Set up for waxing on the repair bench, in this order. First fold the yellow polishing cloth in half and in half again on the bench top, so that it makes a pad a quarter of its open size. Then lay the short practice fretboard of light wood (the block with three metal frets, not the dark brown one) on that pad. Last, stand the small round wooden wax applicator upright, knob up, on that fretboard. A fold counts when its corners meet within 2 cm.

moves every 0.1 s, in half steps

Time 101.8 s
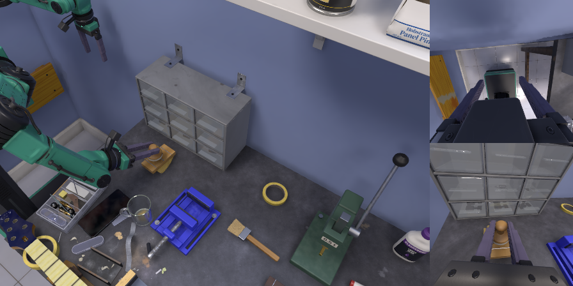C552 R450716417567544559566500425025e389623362 L388696511500600500581500441080e315640527

hold
hold
R498498498
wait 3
R500500498
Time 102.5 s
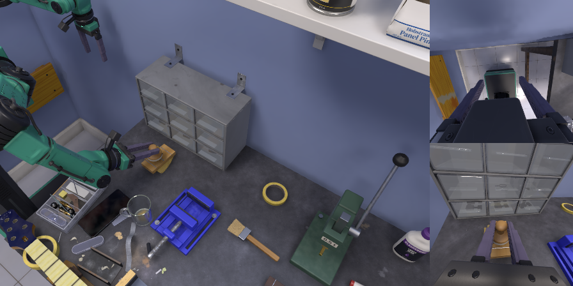C552 R450716417567545559566500425025e389624361 L388696511500600500581500441080e315640527

hold
hold
hold
R496502500
R496508498500498500500
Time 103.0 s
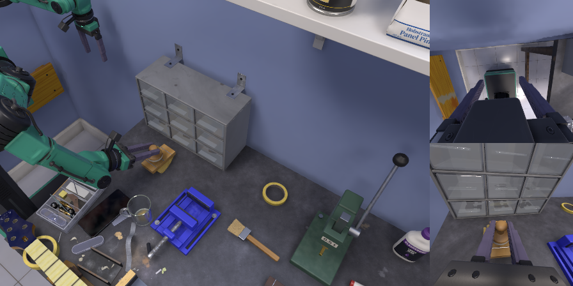C552 R451717416567545559566500425025e389624361 L388696511500600500581500441080e315640527

R498512498
R498516498
hold
R496502500
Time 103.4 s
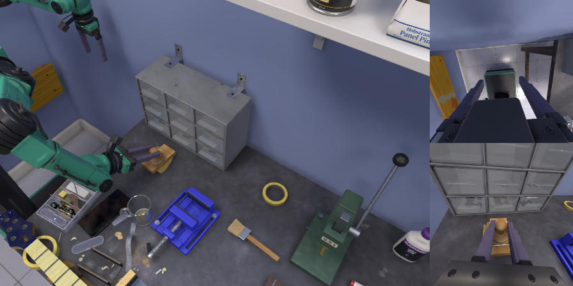C552 R451720416566545560567500426025e391626361 L388696511500600500581500441080e315640527

hold
hold
hold
R498502498
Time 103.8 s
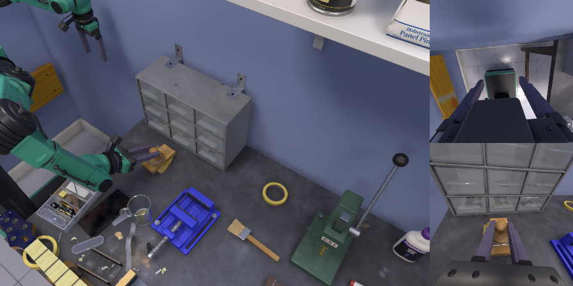C552 R450720416566545560567500426025e391626361 L388696511500600500581500441080e315640527

R498508498
R498510500
R498510500500500498500
R498508498
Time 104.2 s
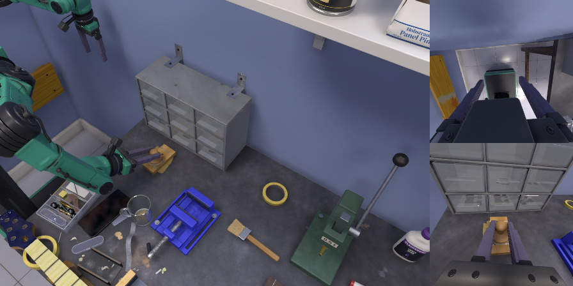C552 R450722416567544560567499426025e393629361 L388696511500600500581500441080e315640527

R498498500
hold
R500498500
hold
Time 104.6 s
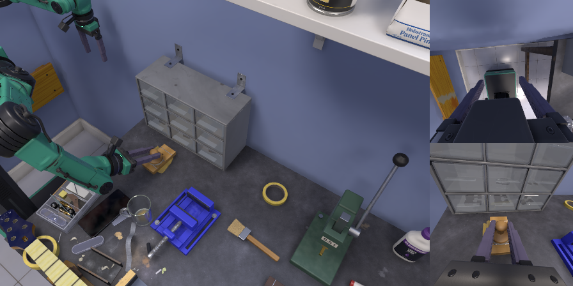C552 R451722416567544560567499426025e393628361 L388696511500600500581500441080e315640527

hold
hold
R498498500500500500520
hold
hold
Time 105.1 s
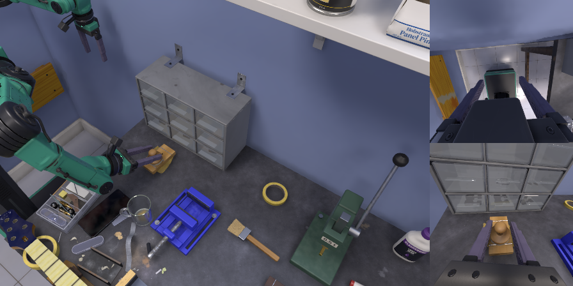C552 R450722416567544560567499426045e393628361 L388696511500600500581500441080e315640527

hold
R498498498500500500504
R491492495
R485482487500500500509
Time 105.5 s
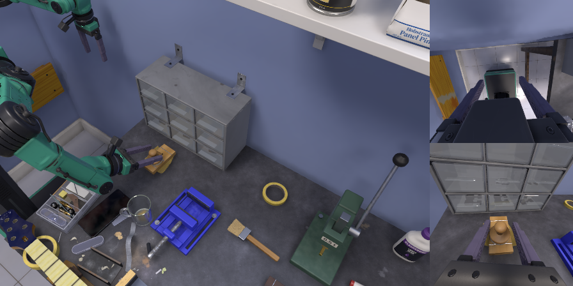C552 R450722416567544560567499426049e392628361 L388696511500600500581500441080e315640527

R481466474500498500500
R482450456498494502508
R485444445496492504500
R489446443495492507503e496432545
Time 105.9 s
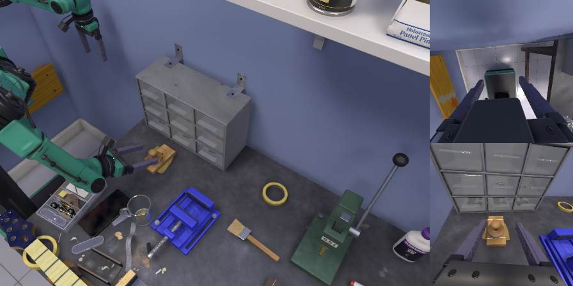C552 R447714409565546561569499427066e387616365 L388696511500600500581500441080e315640527

R494456452497494506500e515446549
R497470466498494504500e522466542
R498482480e516484525
hold
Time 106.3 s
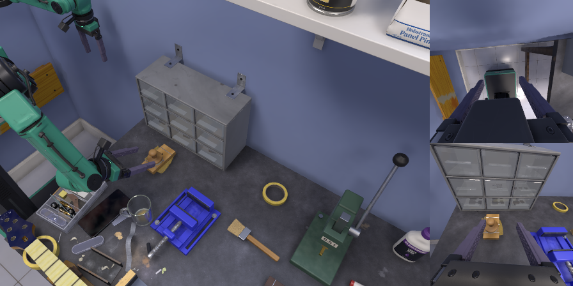C552 R446706400560550563572501431069e390608374 L388697511500600500581500441080e315640527

hold
hold
hold
hold
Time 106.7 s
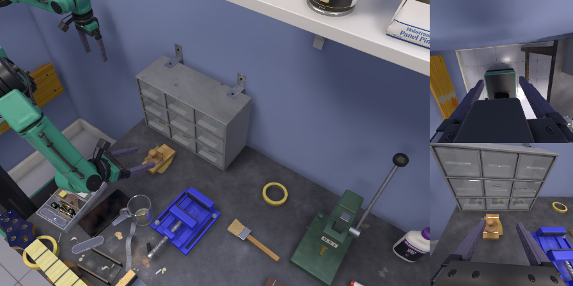C552 R446706400560550563572500431069e390608373 L388696511500600500581500441080e315640527

hold
hold
hold
hold
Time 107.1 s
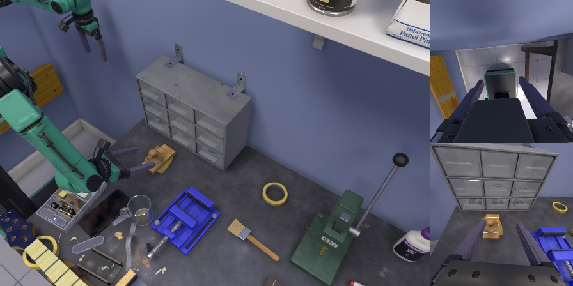C552 R446706400560550563572500431069e390608373 L388696511500600500581500441080e315640527

hold
hold
hold
hold
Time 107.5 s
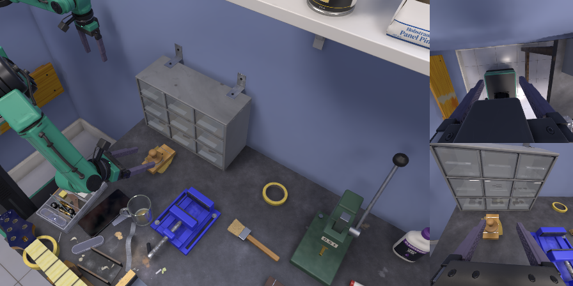C552 R446706400560550563572500431069e390608373 L388696511500600500581500441080e315640527

done
